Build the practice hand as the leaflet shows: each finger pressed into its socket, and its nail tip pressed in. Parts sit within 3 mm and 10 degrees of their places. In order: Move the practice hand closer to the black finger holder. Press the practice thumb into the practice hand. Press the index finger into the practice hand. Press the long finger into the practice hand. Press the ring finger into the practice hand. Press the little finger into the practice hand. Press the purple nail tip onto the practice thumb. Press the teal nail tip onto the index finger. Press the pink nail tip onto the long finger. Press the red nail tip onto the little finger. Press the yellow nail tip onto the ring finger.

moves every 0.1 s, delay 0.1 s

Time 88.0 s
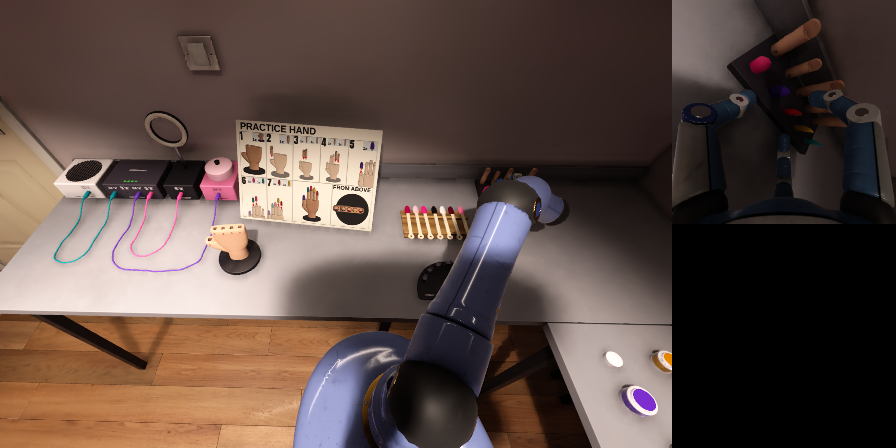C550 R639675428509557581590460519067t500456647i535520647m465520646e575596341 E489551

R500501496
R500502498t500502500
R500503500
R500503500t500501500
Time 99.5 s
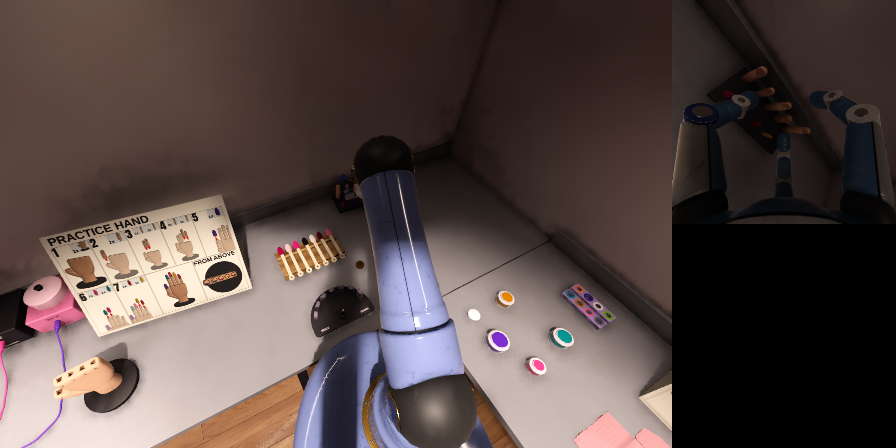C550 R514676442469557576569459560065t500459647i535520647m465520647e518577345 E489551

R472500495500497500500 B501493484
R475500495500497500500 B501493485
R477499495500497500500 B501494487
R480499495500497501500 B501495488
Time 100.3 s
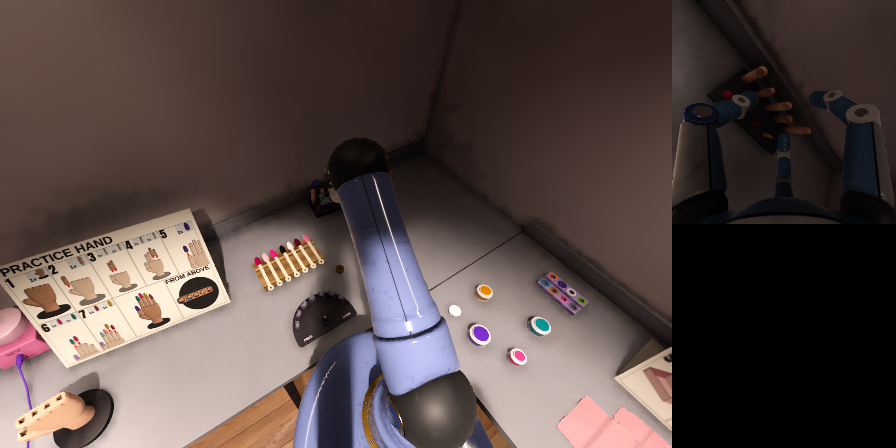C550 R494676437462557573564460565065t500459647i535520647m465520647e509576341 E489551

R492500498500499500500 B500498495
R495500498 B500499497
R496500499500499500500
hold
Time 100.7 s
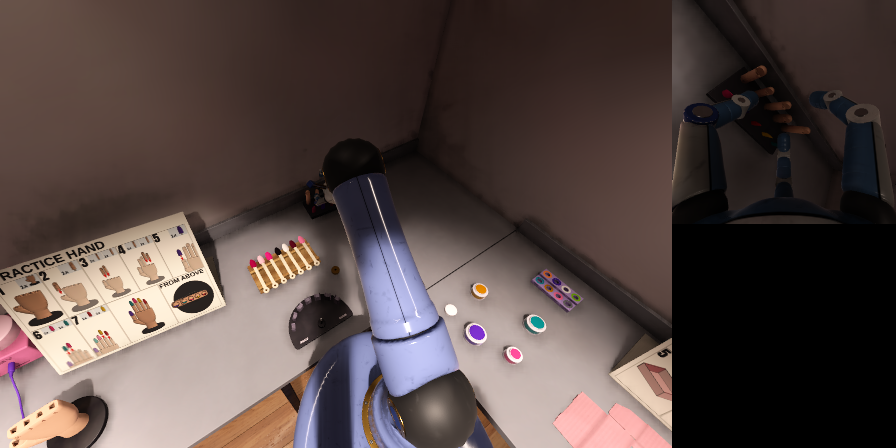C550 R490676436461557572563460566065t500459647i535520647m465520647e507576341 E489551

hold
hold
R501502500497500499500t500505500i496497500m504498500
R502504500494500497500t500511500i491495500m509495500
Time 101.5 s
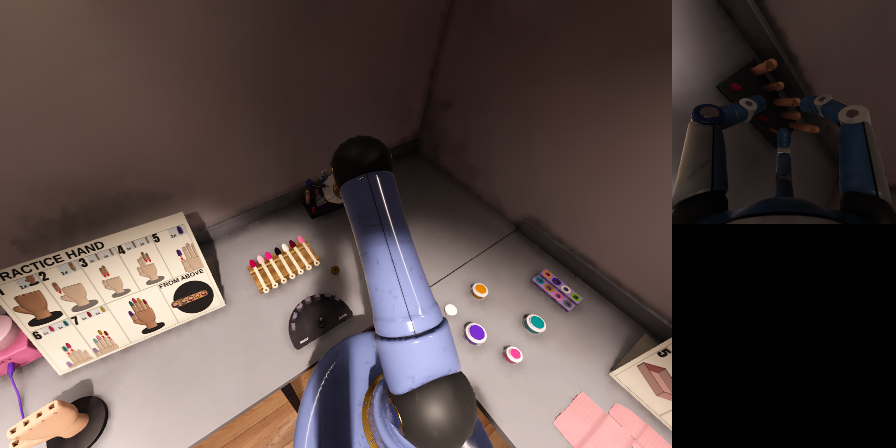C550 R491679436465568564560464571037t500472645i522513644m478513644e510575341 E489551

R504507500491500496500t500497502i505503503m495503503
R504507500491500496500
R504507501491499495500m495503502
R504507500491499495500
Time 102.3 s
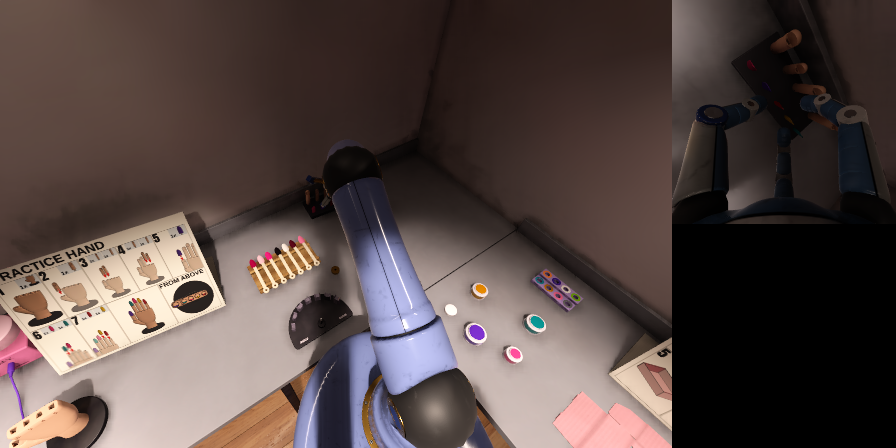C550 R495686436476587543555476580044t500470647i526515647m474515646e507581343 E489551

R504507500491500495500
R503507501491500495500
R503508501492500496500
R503507500493500496500
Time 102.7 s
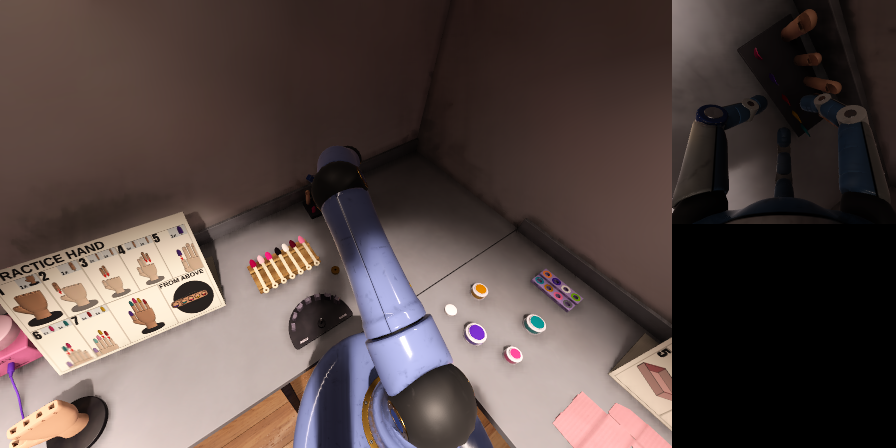C550 R496689436483594530554483583044t500470647i526515647m474515646e502590345 E489551

R502505500495500497500
R501503500497500498500
hold
hold
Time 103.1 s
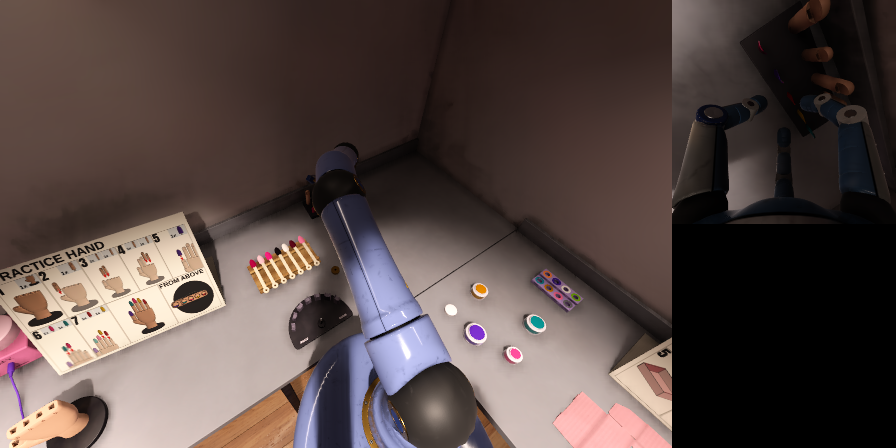C550 R497692435486596524553487584044t500470647i526515647m474515646e501596346 E489551

hold
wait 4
R500505503
R499510506499501500500
R500513504
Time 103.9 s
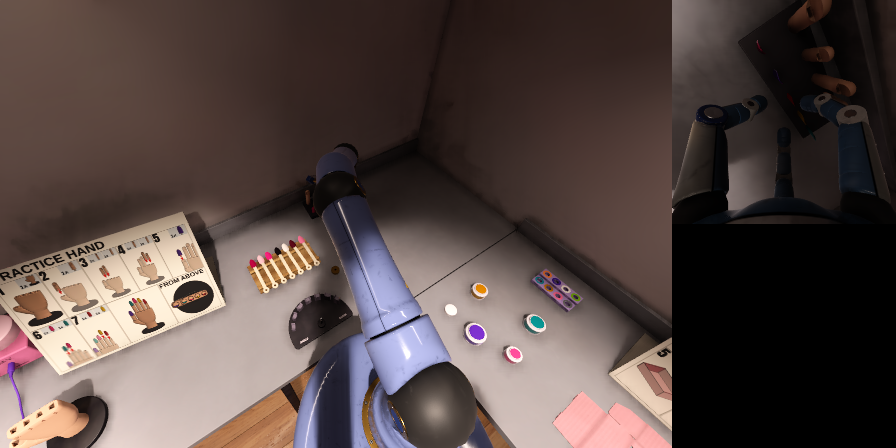C550 R497694437487596524554487583044t500470647i526515647m474515646e502600348 E489551

R501514501
R501513500
R500513500
R499511500
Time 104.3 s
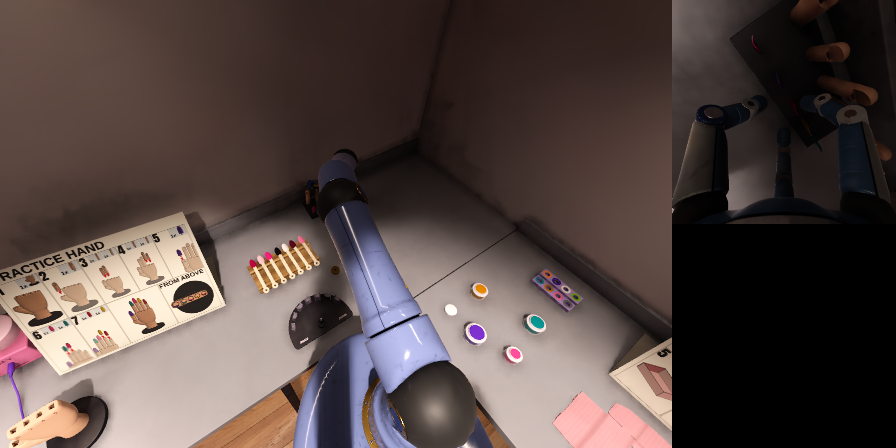C550 R497699437487596523554487583044t500470647i526515647m474515646e503603348 E489551

R500509499
hold
R500501500
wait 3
R500501500
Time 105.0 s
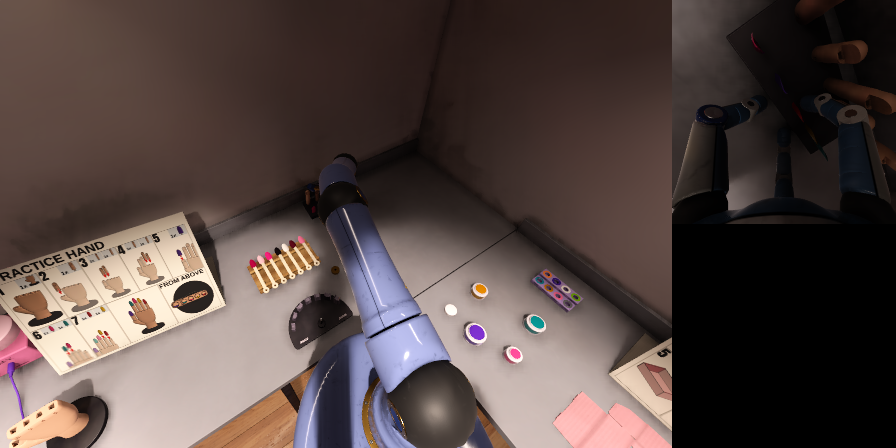C550 R497702437487596524554487583044t500470647i526515647m474515646e503606349 E489551

R500502500i500501500
R501502499
R502502498
R502501497
R502501496
R503501496
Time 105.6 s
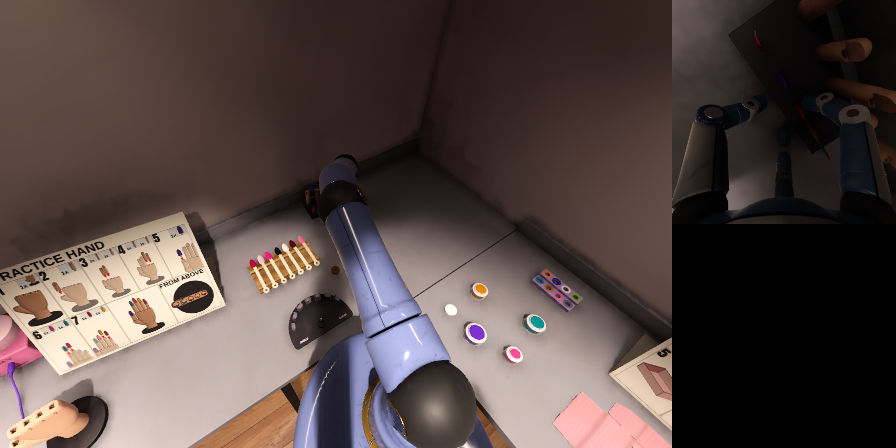C550 R498702436486596524554487583046t500470647i528516647m474515646e503605349 E489551

R503501496i497499500
R502501497i496498500
R501501498
Ri495497499
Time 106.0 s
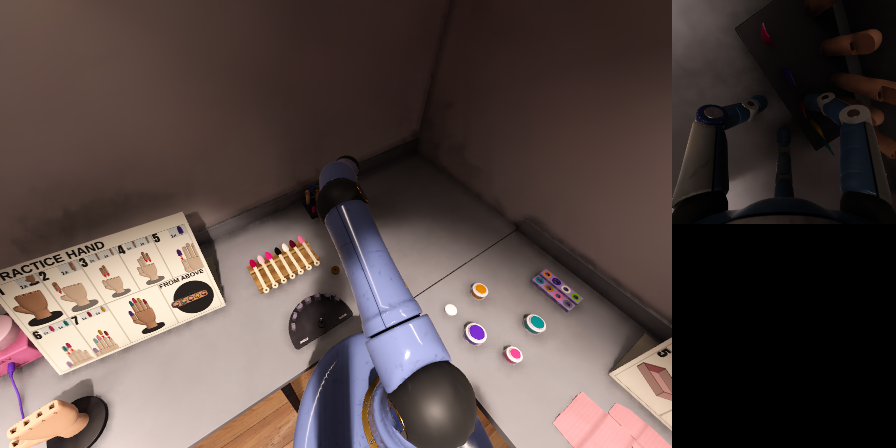C550 R499702435486596524554487583047t500470647i529517647m474515646e503603348 E489551

Ri494497499
Ri494496498
Ri493496498
hold
Ri493495498
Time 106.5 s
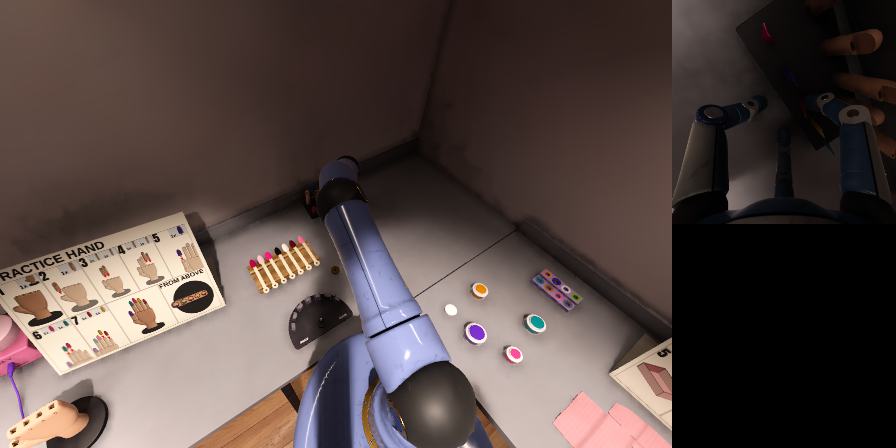C550 R499702435486596524554487583046t500470647i528517647m474515646e503603348 E489551

Ri492495498
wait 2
R502501498i491494497
R503500496
R503500495
R503501496i492495497
R503501496i493496498
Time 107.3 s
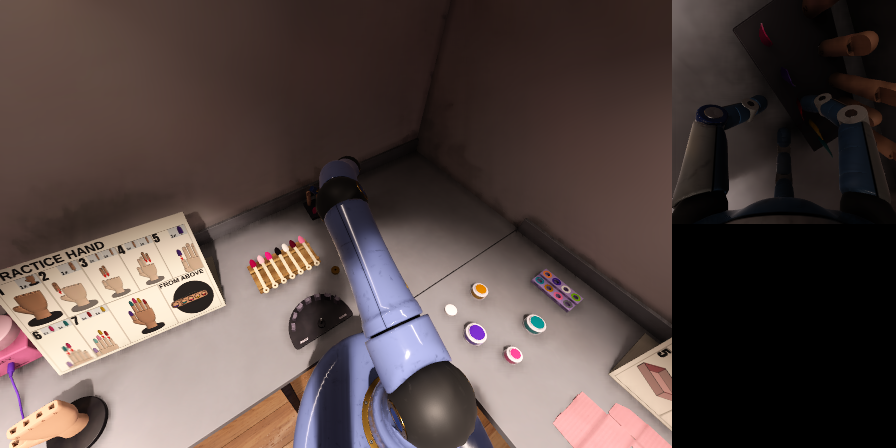C550 R499702434486596524554487583044t500470647i525514646m474515646e503601348 E489551

R503501495
R500500500500500500500
hold
Ri495498499
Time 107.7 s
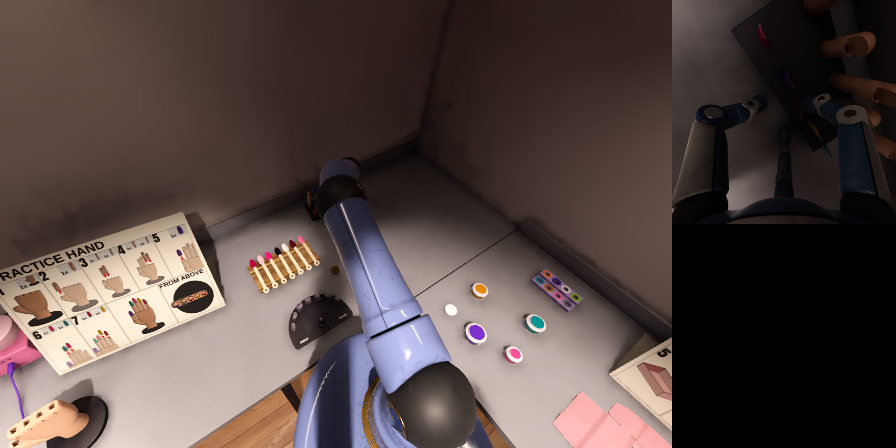C550 R500702433486596524554487583043t500470647i524514646m474515646e503601348 E489551

hold
Ri497499499
hold
Ri498500499
Ri498500500
R503501496i498500500
R506501491i499501500
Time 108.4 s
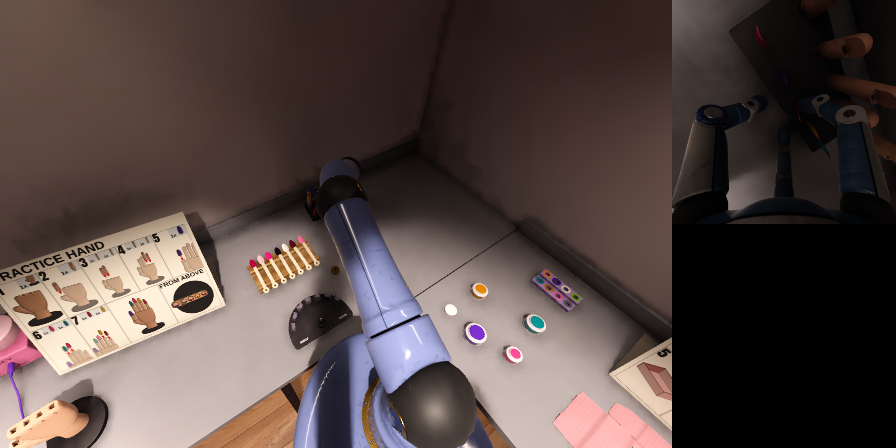C550 R500702433486596524554487583042t500470647i524513646m474515646e503601348 E489551

R509501488
R510501486
R510501486
R510501486i492497498
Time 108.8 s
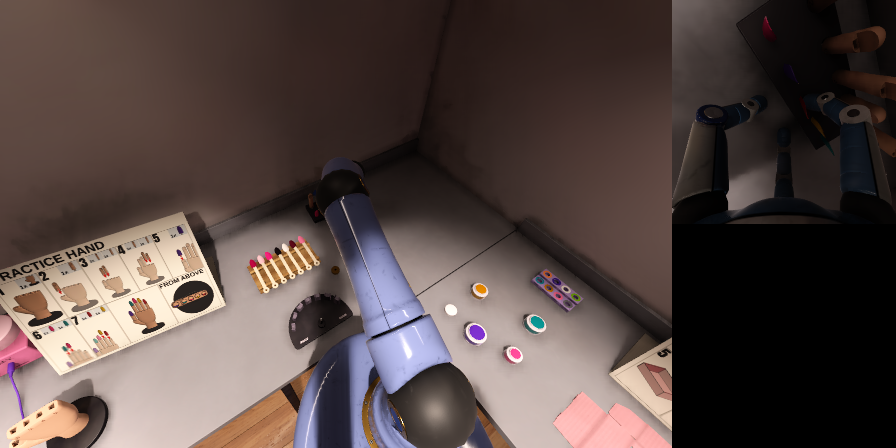C550 R503702428486596524554487583046t500470647i529517647m474515646e503594347 E489551

R509501486i493497499
R509501487i492496498
R509501487
R510501487i491495498
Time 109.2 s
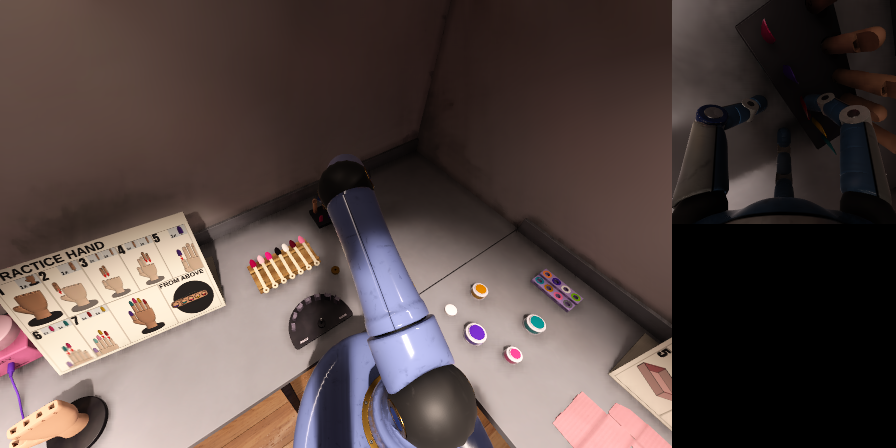C550 R507702424486596525554486583046t500470647i529517647m474515646e505590346 E489551

R510501486
R509501486i491495498
R509501487i491495498
R509501488
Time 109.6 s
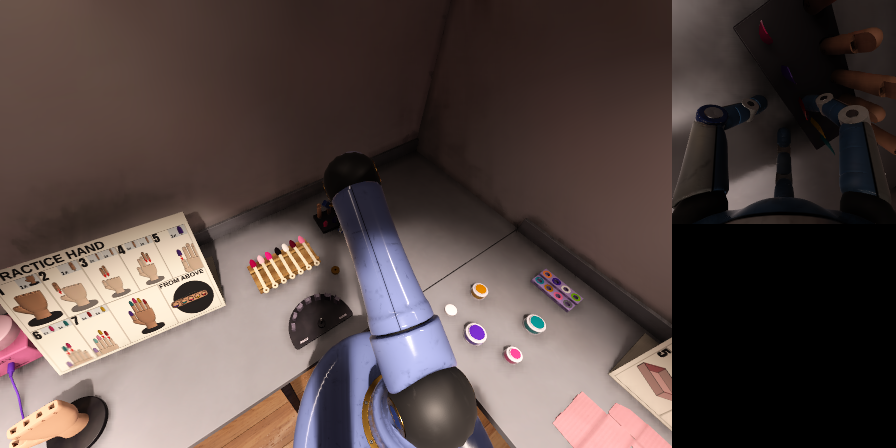C550 R510702418486596525554486583045t500470647i527516647m474515646e507585345 E489551

R508501489
R506501490
R504501494
Ri492496497
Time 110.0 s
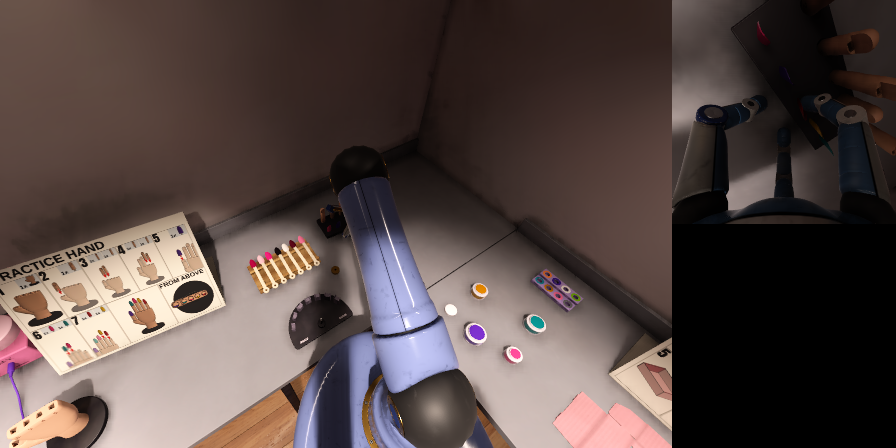C550 R513702414486596525554486583044t500470647i526515647m474515646e510582345 E489551

R501501499
hold
hold
Ri494497498
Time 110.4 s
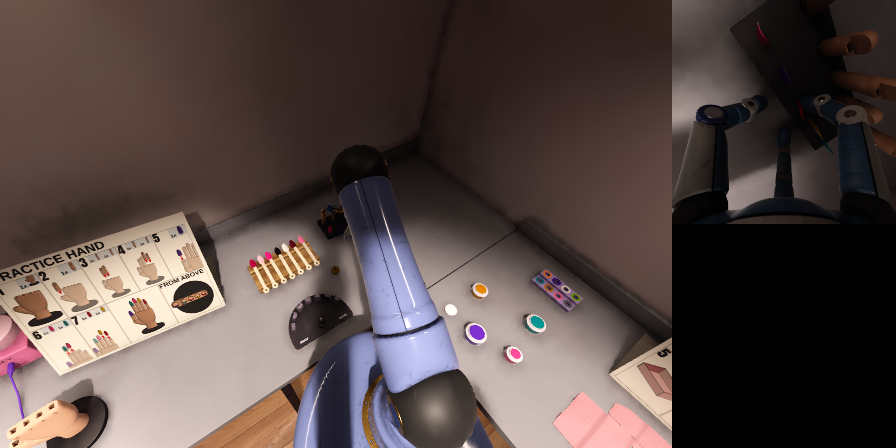C550 R514702413486596524554487583043t500470647i525514646m474515646e510581344 E489551

hold
hold
hold
Ri495497499
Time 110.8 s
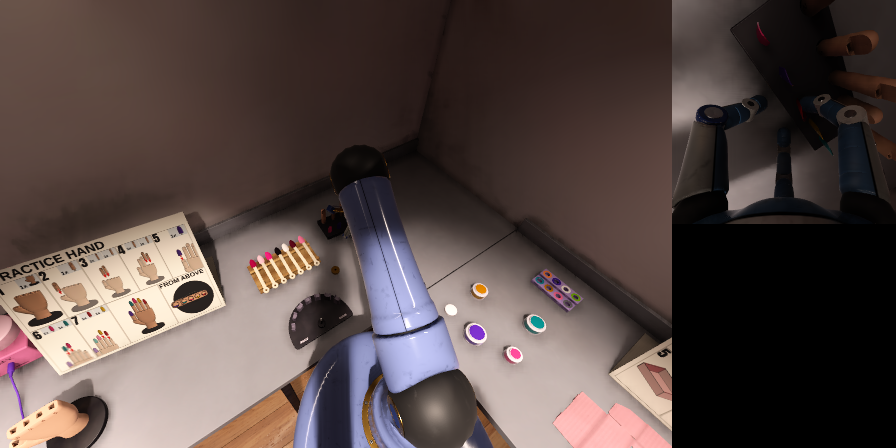C550 R514702413486596524554487583043t500470647i525515646m474515646e510581344 E489551

hold
R502501497
R505500493
R507500489
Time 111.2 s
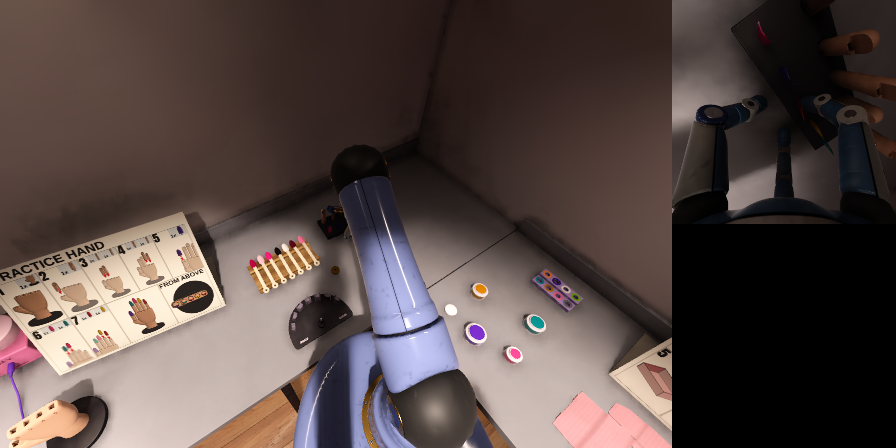C550 R514702413486596524554487583044t500470647i526515647m474515646e510581344 E489551

R508500488
R509499487e504493498
R510500486i494497498
R511500485
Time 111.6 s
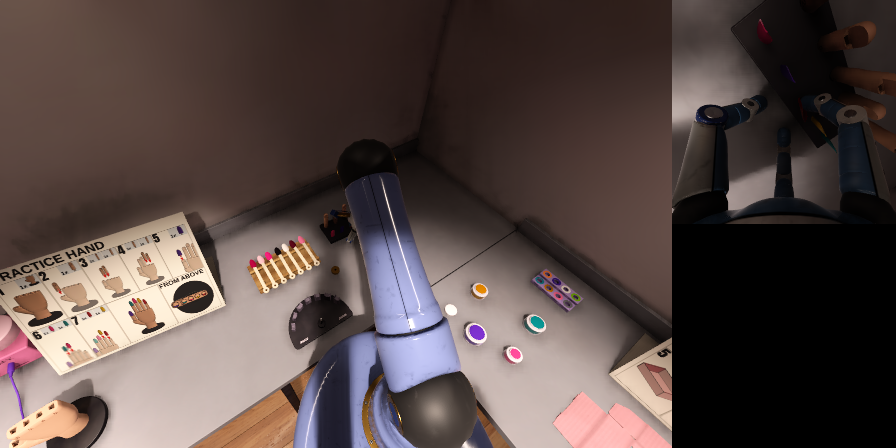C550 R517702408486596524554487583044t500470647i526515647m474515646e513578343 E489551

R511500484
R511500483
R510500483i495498498
R510500484
